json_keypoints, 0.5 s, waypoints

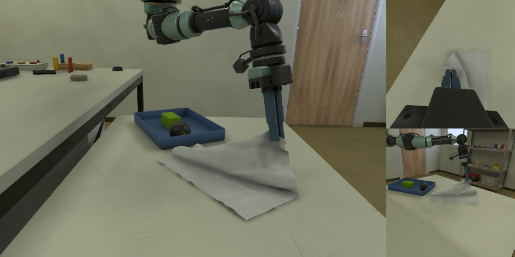R 636 285 825, 22 16 -96, 48 -88 -4, 2. Camera 1189 103 1019, -95 2 -32, 1 100 2
{"arm": {"points": [610.0, 265.8, 940.1, 630.9, 294.8, 825.0, 641.5, 275.3, 824.2]}}

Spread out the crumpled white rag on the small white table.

{"arm": {"points": [615.7, 266.0, 934.5, 635.2, 296.0, 819.6, 644.8, 278.6, 818.4]}}
